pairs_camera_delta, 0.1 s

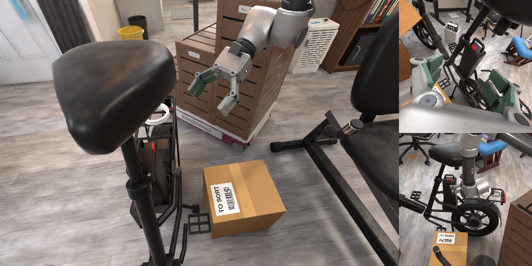R 22 -87 485, -59 81 2, -71 -53 48, 96. Camera 1010, -1 -67 -74

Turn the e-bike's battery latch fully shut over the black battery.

position x=+7 y=-7 z=+1 rotation rx=+0.6 ry=+0.3 rz=-0.3 grip=+16
